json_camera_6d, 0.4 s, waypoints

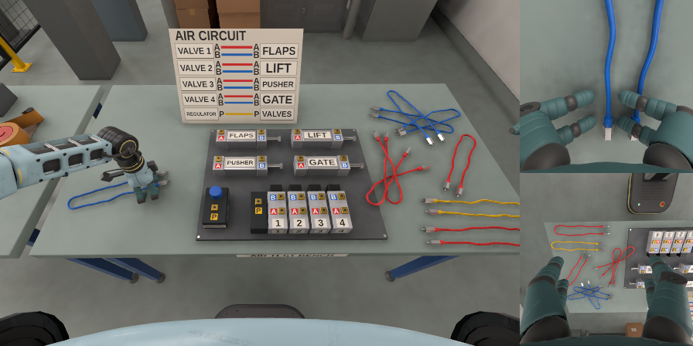R 464 -54 362, 0 54 84, -100 0 0, 112, tips 19 -66 131, 19 66 131, -19 66 131, -19 -66 131. L -335 50 758, 0 54 84, -32 -80 51, 25, tips 19 21 109, 19 -21 109, -19 -21 109, -19 21 109. Base. Head 0 57. Camera 1478, 0 -54 -84
{"right": {"position": [0.464, -0.054, 0.362], "rotation": [0.000, 0.839, -0.543, -1.000, 0.000, -0.001], "gripper": 0.112, "thumb": [0.019, -0.066, 0.131], "index": [0.019, 0.066, 0.131], "middle": [-0.019, 0.066, 0.131], "ring": [-0.019, -0.066, 0.131]}, "left": {"position": [-0.335, 0.050, 0.758], "rotation": [-0.947, 0.269, -0.177, -0.321, -0.798, 0.509], "gripper": 0.025, "thumb": [0.019, 0.021, 0.109], "index": [0.019, -0.021, 0.109], "middle": [-0.019, -0.021, 0.109], "ring": [-0.019, 0.021, 0.109]}, "base": [0.000, 0.000, 0.000], "head": [0.000, 0.997]}

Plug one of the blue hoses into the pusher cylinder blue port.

{"right": {"position": [0.464, -0.054, 0.362], "rotation": [0.000, 0.839, -0.543, -1.000, -0.001, -0.002], "gripper": 0.112, "thumb": [0.019, -0.066, 0.131], "index": [0.019, 0.066, 0.131], "middle": [-0.019, 0.066, 0.131], "ring": [-0.019, -0.066, 0.131]}, "left": {"position": [-0.336, 0.048, 0.761], "rotation": [-0.947, 0.269, -0.177, -0.321, -0.799, 0.508], "gripper": 0.025, "thumb": [0.019, 0.021, 0.109], "index": [0.019, -0.021, 0.110], "middle": [-0.019, -0.021, 0.110], "ring": [-0.019, 0.021, 0.109]}, "base": [0.000, 0.000, 0.000], "head": [-0.002, 0.996]}
